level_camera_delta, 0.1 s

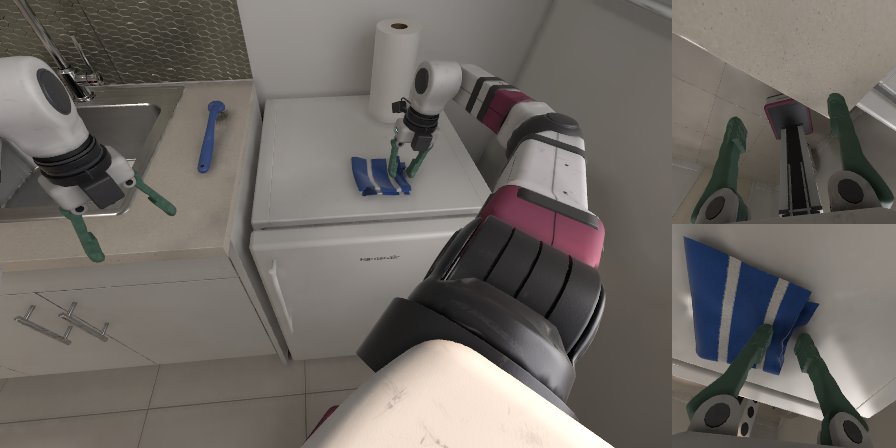R 157 468 549, -13 99 -2, 98 13 12, 30. L -312 360 286, 0 100 0, 64 0 77, 100. Camera 1340, 0 77 63, 100 0 0

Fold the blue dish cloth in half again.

R500501500500500502478 L500500500
